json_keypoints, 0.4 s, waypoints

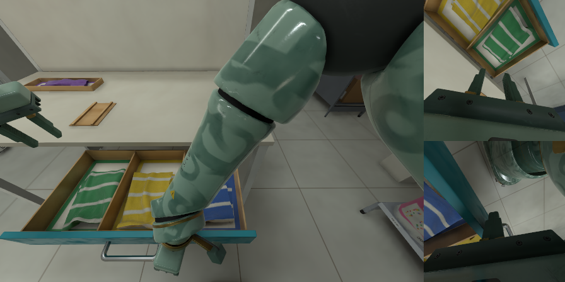R 290 89 745, -10 17 -98, -98 17 13, 0. L 485 411 948, 17 0 -99, -57 82 -10, 39. Base. Head 0 46. Camera 234 0 1191, 70 0 -72, 0 -100 0
{"right": {"points": [302.2, 68.7, 862.1, 299.6, 87.8, 743.3, 280.1, 91.2, 745.9]}, "left": {"points": [463.9, 410.9, 1065.8, 467.7, 434.9, 944.6, 501.4, 386.6, 950.6]}, "base": [0.0, 0.0, 0.000], "head": [-0.001, 0.797]}

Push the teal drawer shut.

{"right": {"points": [306.2, 68.1, 863.2, 307.3, 88.2, 744.4, 287.4, 91.6, 746.5]}, "left": {"points": [463.5, 410.6, 1065.8, 467.6, 434.5, 944.6, 501.7, 386.5, 950.7]}, "base": [0.1, -0.1, 0.000]}
